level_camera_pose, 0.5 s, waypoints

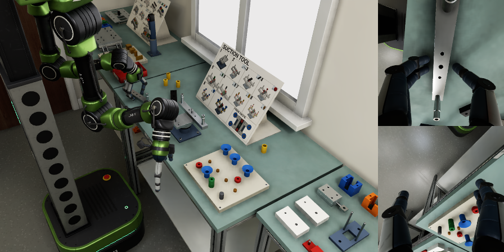R -97 886 832, 0 100 0, 19 0 98, 126, tips 0 -75 146, 12 74 147, -12 74 147. L -267 953 1425, 0 100 0, 71 1 70, 44, tips 0 31 145, 12 -30 146, -12 -30 146. Base. Camera 970, 0 63 78, 100 1 0
R476721458500600500519500598126t500500500i500500500m500500500 L433738606500600500571501570044t500500500i500500500m500500500 B500500500

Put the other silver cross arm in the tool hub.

L433738607500600499571501570029t500493500i500507500m500507500
